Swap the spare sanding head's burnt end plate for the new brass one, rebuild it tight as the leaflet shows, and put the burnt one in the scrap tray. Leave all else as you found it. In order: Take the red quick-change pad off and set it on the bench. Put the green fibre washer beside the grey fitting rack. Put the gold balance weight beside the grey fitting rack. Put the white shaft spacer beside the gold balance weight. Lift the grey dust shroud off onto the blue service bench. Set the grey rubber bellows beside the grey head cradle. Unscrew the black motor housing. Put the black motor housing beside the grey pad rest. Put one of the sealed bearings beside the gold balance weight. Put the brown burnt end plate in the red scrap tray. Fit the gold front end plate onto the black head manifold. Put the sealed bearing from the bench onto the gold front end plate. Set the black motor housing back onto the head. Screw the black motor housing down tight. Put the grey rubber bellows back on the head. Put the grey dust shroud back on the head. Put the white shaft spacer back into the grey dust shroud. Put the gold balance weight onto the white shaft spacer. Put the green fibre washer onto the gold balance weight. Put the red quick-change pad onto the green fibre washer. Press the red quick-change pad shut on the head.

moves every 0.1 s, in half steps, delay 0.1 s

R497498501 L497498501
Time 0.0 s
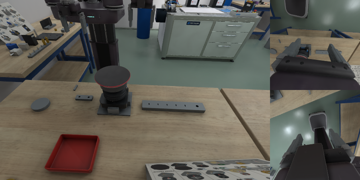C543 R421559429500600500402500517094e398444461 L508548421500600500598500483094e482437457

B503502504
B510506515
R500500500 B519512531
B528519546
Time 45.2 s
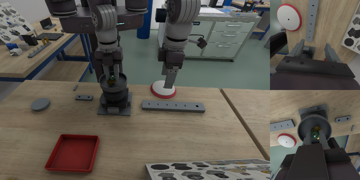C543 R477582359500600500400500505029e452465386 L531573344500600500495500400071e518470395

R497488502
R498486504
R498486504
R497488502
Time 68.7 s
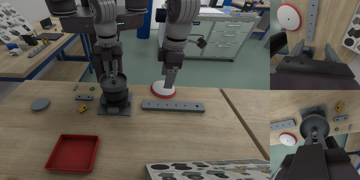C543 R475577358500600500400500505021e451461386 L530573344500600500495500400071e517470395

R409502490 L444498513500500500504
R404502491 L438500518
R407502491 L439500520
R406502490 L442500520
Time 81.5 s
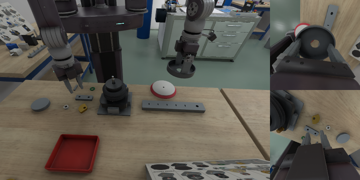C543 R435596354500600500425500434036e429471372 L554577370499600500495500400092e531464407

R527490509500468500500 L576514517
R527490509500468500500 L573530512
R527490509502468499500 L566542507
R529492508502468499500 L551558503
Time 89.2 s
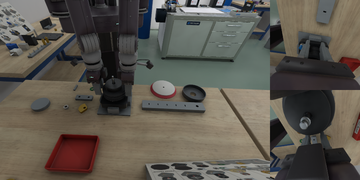C543 R459603360500600500495500400036e448478376 L494603358500600500496500400036e496483390

hold
hold
hold
R502498503 L498498501
R504498502 L496498501
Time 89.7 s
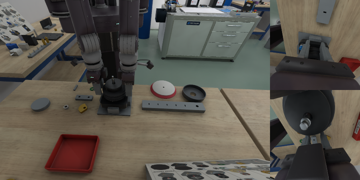C543 R459603360500600500495500400036e449478376 L494603358500600500496500400036e497483390

L494496499
R503500500 L494496499
hold
hold
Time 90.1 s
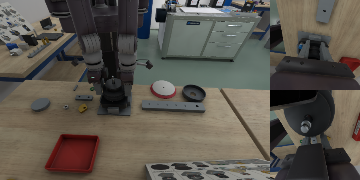C543 R460603359500600500496500400036e449478376 L493602358500600500496500400036e496483390

hold
R501498502 L497498502
R504498502 L494498502
R506498501 L494498502
R506498501 L491500502
R507498499
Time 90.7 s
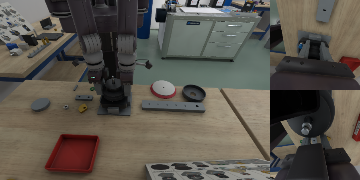C543 R461603359500600500495500400036e449479376 L493602358500600500495500400036e496483390

hold
hold
hold
R506498501
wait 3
R506496501 L494498502
R507494499 L493496501
R507492499 L493494501500500500500
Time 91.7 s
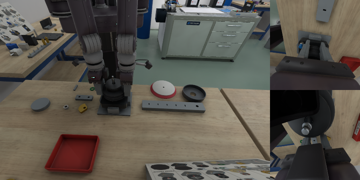C543 R461603360500600500495500400036e449478376 L493602358500600500495500400036e496483390

R507492499 L493492501
R507492499 L494494502498500501500
R507492499 L494494502
L496494501
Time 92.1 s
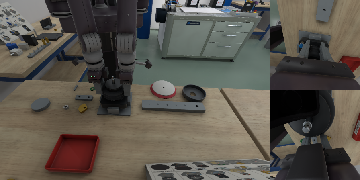C543 R460602360499600500495500400036e449478377 L493602358500600500494500400037e496482391

L494496499500500500500
L493496501
hold
hold
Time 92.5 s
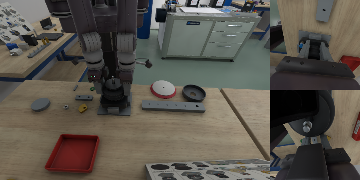C543 R460602360499600501495501400036e449477377 L493601358500600500494500400037e496482391

R509496498
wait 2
R508492497 L493494501
R506484498 L493486501
R507478499 L493480501
R507476499 L494476502
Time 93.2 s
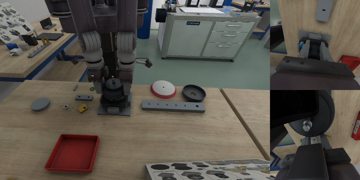C543 R460600360499600501495501400036e449476377 L493600358500600500494500400037e496481391

R509476498 L494476502
R509476498 L493478501
R508476497 L494478499
R506476498 L494478499
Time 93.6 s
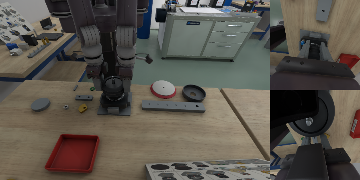C543 R460596360499600500495500400036e448473379 L493596358501600500494500400037e496478393

R507476499 L493476501
R507476499 L494476502
R507476499 L493476501
R507476499 L493476501
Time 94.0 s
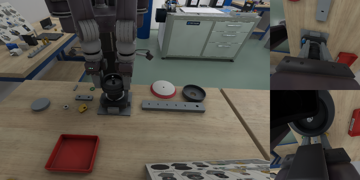C543 R460592360499600500495500400036e447469380 L493591358501600500494500400037e496474394

R506476498 L493478501
R508476497 L494478499
R507476499 L494478502
R507476499 L494478502
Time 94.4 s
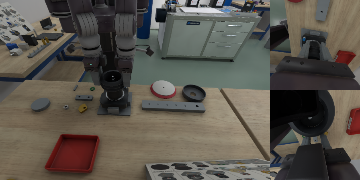C543 R460587359499600500495500400036e445466382 L493587358500600500494500400037e496471396

R507476499 L494476502
R507476499 L493476501
R507476499 L493478501
R506476498 L494478499
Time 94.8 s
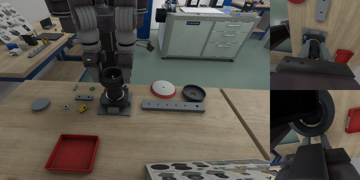C543 R460583360499600500496500400036e444462384 L493583358501600500494500400037e496468398

R509476498 L493476501
R507476499 L494476502
R507476499 L494478502
R507476499 L494478502
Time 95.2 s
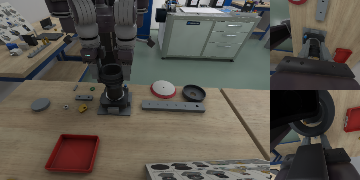C543 R460579359499600500495500400036e443459386 L493578358501600500494500400037e496465399

R507476499 L493478501
R507476499 L493478501
R506476498 L493476501
R507476499 L493476501
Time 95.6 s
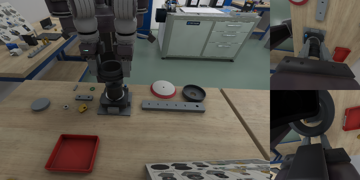C543 R460575359499600500495500400036e441456388 L493574358500600500494500400037e497463401

R507480499 L494482502
L494490502
hold
hold
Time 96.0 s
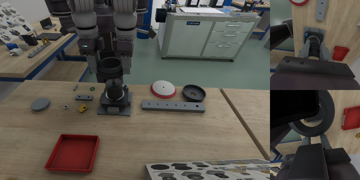C543 R460571359499600500496500400036e440454389 L493571358500600500494500400037e497461403

L494498499
R512496496 L500498497
R521496491 L507498492
R529498485 L516498488
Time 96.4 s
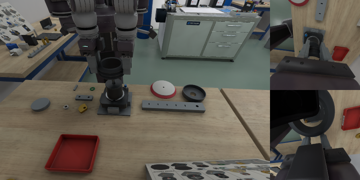C543 R461571359499600500495500400036e441455389 L493571357500600500494500400037e497461402

R534498481 L523498484
R534498481 L525498483
R532498483 L528498483
R529496482 L529498482
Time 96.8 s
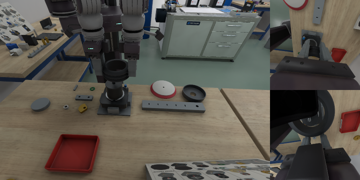C543 R467572355499600501496501400036e443457387 L499571353500600500494500400037e500462401

R528498483 L531498484
R528498483 L532498483
R528498483 L532500483
R532500483 L528498483
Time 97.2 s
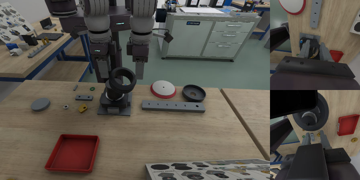C543 R473571351500600500496500400036e446459386 L506571349500600500494500400036e504464398

R535500483 L523498484
R535498483 L521498484
R535498483 L521500484
R535500483 L519500482
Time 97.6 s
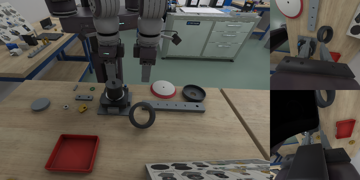C543 R481571347499600500496500400036e450463384 L511571345500600500494500400036e507466397

R536500482 L519500482
R536502482 L521502484
R535504483 L521504484
R533508484 L519506485
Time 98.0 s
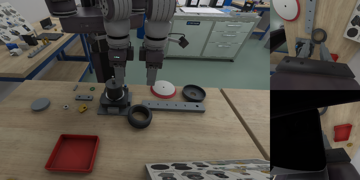C543 R488572342499600500495500400036e454467382 L516572341500600500494500400036e509469394

R533508484 L518508484
R532512483 L516512485
R532514483 L516514485
R531516484 L515516483
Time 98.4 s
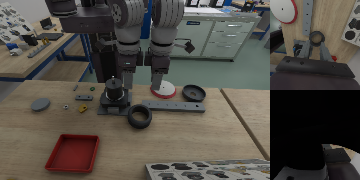C543 R496575338499600500495500400036e458474380 L520575338500600500494500400036e512473392

R527518486 L513518485
R527520486 L509520485
R526522488 L510520487
R523522487 L511522489
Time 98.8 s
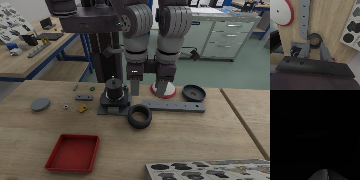C543 R501579335501600501495501400036e462481377 L524579334498600500494500400036e514479389

R519524488 L513522487
R516526488 L510524490
R514526492 L508526491
R512528493 L505528494
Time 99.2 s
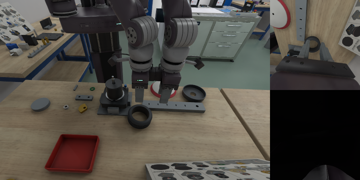C543 R505585332501600501495501400036e464489375 L527585331498600500494500400036e517485386

R511530494 L504530495
R509532495 L499532496
R509532498 L498532497
R506532501 L496532501
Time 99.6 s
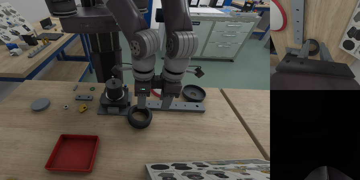C543 R507592331502600500495501400036e466497374 L529592330498600500494500400036e518492385

R502532503 L494530502
R500532503 L491532502
R501532502 L491532502
R501532502 L491532502
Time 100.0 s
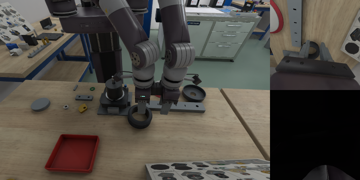C543 R508599330502600500495500400036e466504373 L529599329498600500494500400036e519498383

R502532503 L491532502
R501532504 L491532502
R501530504 L491530502
R500530503 L491530502
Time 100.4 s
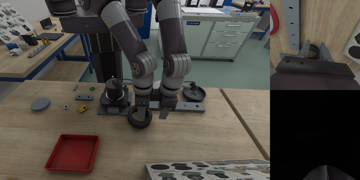C543 R508607330502600500495500400036e466510373 L529607329498600500494500400036e519505383

R500530503 L491532502
R501530504 L490530503
R501526504 L491526505
R498526507 L492526506
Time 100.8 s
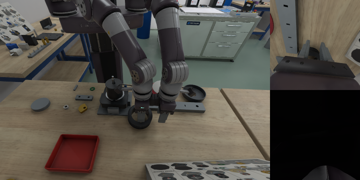C543 R508612330503600499495499400035e466517373 L529612329497600499494499400036e519511382

R496530505 L492528503
R498530504 L494524499
hold
hold
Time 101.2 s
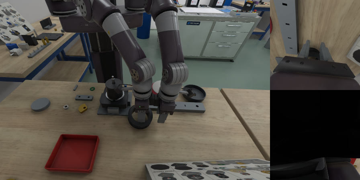C543 R508612329504600495496496400035e466519373 L529614330496600499494499400036e520514382

hold
hold
R494514512 L508506501
R494500512 L524500502
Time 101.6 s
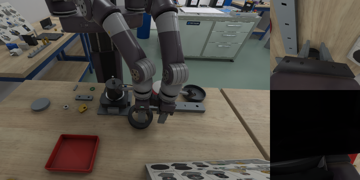C543 R508612329504600495496495400036e467518373 L529614330495600499494499400036e520515382

R496486511 L534492499
R495472509 L536480500
R491458507 L528464503
R483454508 L522452503
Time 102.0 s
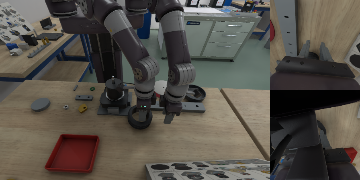C543 R509609330500600499496499400036e467516373 L536613329499600500494500400036e522513383

R482454506 L520448500
R484460505 L520454500
R490474503 L513470500
hold
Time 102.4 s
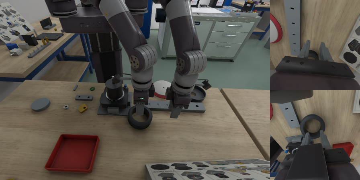C543 R506600331500600500496500400036e466505373 L541603329500600500494500400036e524506384

hold
hold
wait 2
R496498501 L497498502
L495498504
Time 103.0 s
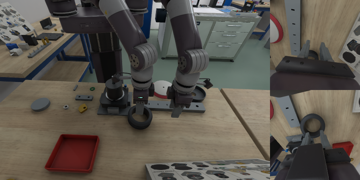C543 R506600331500600500496500400036e466504373 L541602329500600500494500400036e525505384

hold
R497498502
L498498501
hold
R494488505500502500504
R488468507500508500500
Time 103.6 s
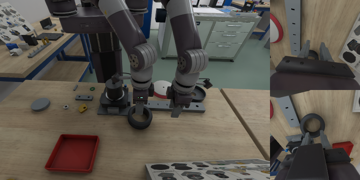C543 R505600330500600500495500400036e466504373 L541602329500600500494500400036e524505384

R480444510499514498505
R472426517500520500500
R467420523500524500506
R464426528500528500500
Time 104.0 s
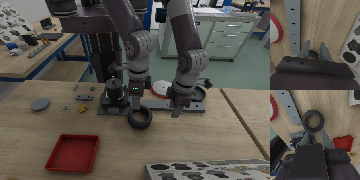C543 R502590332500600499486500401045e464491374 L541603329500600500494500400036e524505384

R467444529501530502505
R474468525503532500500
R479484522503534500504
R479490522501536502500
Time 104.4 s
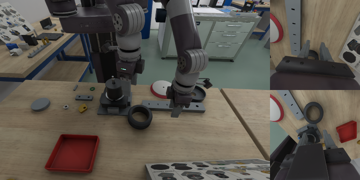C543 R496579337501600499468499405056e459477378 L541602329500600500494500400036e524505384

R476492524501536502505
R475494527500534500500
R474496528500534500504
R473496531501534502500
